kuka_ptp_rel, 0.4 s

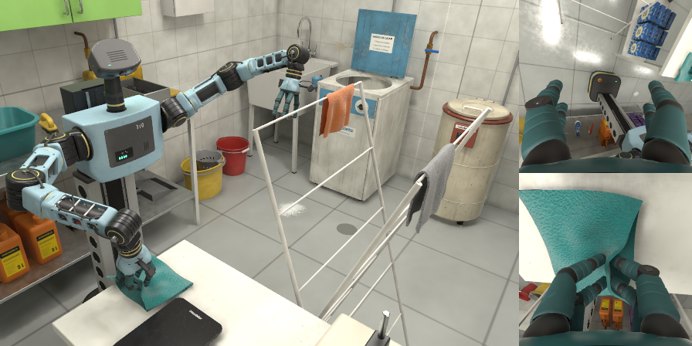R joints 98 50 -104 73 109 -87 114, 530 -304 895, -14 17 -98, -7 -98 -16, 0, tips 18 -6 131, 19 10 131, -19 12 130, -19 -1 129. L joints 143 57 -129 54 -52 111 -78, 468 449 1155, 3 -33 -94, 22 -92 33, 112, tips 19 66 131, 19 -66 131, -19 -66 131, -19 66 131. Torso joints 633. Camera 1311 -775 1701, -54 69 -48, 78 63 2

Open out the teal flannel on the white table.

R: PTP_REL {A1 0.72, A2 -11.99, A3 -3.69, A4 -8.56, A5 -4.42, A6 -10.55, A7 4.32}
R: GRIP(0.5)
